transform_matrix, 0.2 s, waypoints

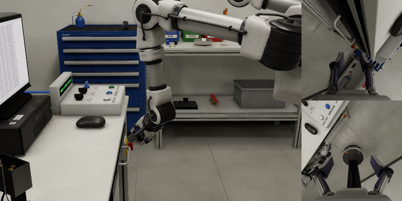R 668 8 509, 0 0 -100, 0 -100 0, 96. L 575 254 92, 72 -20 -67, 69 14 71, 45. Camera -284 1047 625, 67 -67 -32, -71 -71 0
right matrix: 1.000 0.001 -0.003 0.668 0.001 -1.000 -0.002 0.008 -0.003 0.002 -1.000 0.509; gripper: 0.096
left matrix: 0.045 0.693 0.720 0.575 0.970 0.141 -0.196 0.254 -0.237 0.707 -0.666 0.092; gripper: 0.045

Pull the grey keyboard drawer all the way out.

right matrix: 1.000 0.001 -0.001 0.668 0.001 -1.000 -0.001 0.008 -0.001 0.001 -1.000 0.509
left matrix: 0.012 0.602 0.798 0.575 0.936 0.274 -0.221 0.255 -0.352 0.750 -0.560 0.062
